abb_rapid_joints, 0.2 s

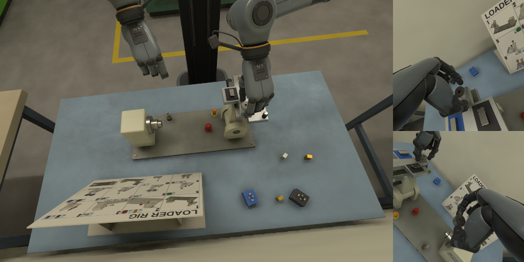R joints -35 137 34 116 -80 32 -142, 496 -171 319, 0 0 -100, 97 26 0, 10, tips 17 28 108, 25 63 109, 6 45 64, -14 43 56. L joints 69 50 -69 111 44 -84 86, 614 67 277, 0 -1 -100, -99 -17 0, 20, tips 17 -21 123, 26 -72 125, 6 -44 75, -13 -40 66. Torso joints 687. Base. Camera 881 -76 752, -40 -1 -92, 10 99 -5
T_ROB_R: MoveAbsJ [-35.2,137.4,34.3,115.9,-79.7,31.9,-142.1], vmax, fine, tool0;
T_ROB_R: g_MoveTo 9.6;
T_ROB_R: Set_thumb [17.3,27.8,107.7];
T_ROB_R: Set_index [25.4,62.7,108.7];
T_ROB_R: Set_middle [5.6,45.1,63.9];
T_ROB_R: Set_ring [-13.6,43.2,56.0];
T_ROB_L: MoveAbsJ [68.7,50.1,-68.9,110.6,44.3,-83.6,85.6], vmax, fine, tool0;
T_ROB_L: g_MoveTo 20.3;
T_ROB_L: Set_thumb [17.2,-21.0,123.2];
T_ROB_L: Set_index [25.8,-71.8,124.9];
T_ROB_L: Set_middle [5.6,-43.6,74.9];
T_ROB_L: Set_ring [-13.1,-40.2,66.3];
Set_torso [686.7];
Set_base [0.0,0.0,0.0];

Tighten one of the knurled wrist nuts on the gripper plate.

T_ROB_R: MoveAbsJ [-35.1,137.3,34.4,115.9,-79.6,32.0,-142.2], vmax, fine, tool0;
T_ROB_R: g_MoveTo 0.0;
T_ROB_R: Set_thumb [18.2,31.9,106.3];
T_ROB_R: Set_index [25.4,57.2,106.3];
T_ROB_R: Set_ring [-13.4,42.8,56.4];
T_ROB_L: MoveAbsJ [68.9,49.9,-69.1,110.4,44.4,-84.1,85.6], vmax, fine, tool0;
T_ROB_L: g_MoveTo 20.1;
T_ROB_L: Set_thumb [17.3,-21.1,123.3];
T_ROB_L: Set_index [26.1,-71.9,125.0];
T_ROB_L: Set_middle [5.6,-44.1,74.4];
T_ROB_L: Set_ring [-13.3,-40.2,65.7];
